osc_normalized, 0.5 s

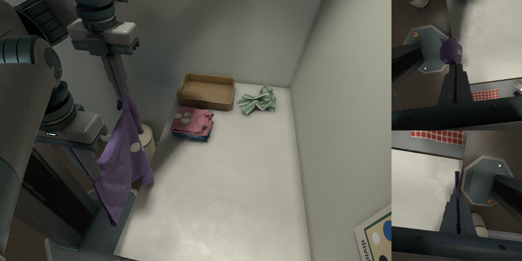R 351 -110 355, 0 0 -100, -100 1 0, 3. L 352 88 421, 0 0 -100, 100 -1 0, 2. Base. Camera 624 -321 772, -13 66 -74, 98 19 -1

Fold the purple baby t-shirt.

[0.000, 0.000, 0.000, 0.000, 0.000, 0.000, 0.97, 0.000, 0.000, 0.000, 0.000, 0.000, 0.000, 1.00, 0.000, 0.000, 0.000]
